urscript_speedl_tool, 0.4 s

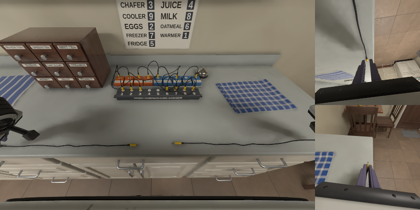R 609 388 164, 66 75 1, -6 6 -100, 9. L -582 401 158, -71 71 -1, 2 0 -100, 17. Base. Head 0 50. Camera 451, 0 77 64, 100 0 0

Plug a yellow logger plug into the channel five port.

speedl(in_tool([-0.096, -0.039, -0.197, -0.01, -0.38, 0.48]), a=5) # right
rq_move(255) # right
speedl(in_tool([0.000, 0.000, 0.000, 0.00, 0.00, 0.00]), a=5) # left
rq_move(222) # left
set_base([0.000, 0.000, 0.000])
set_head([0.00, 0.00])
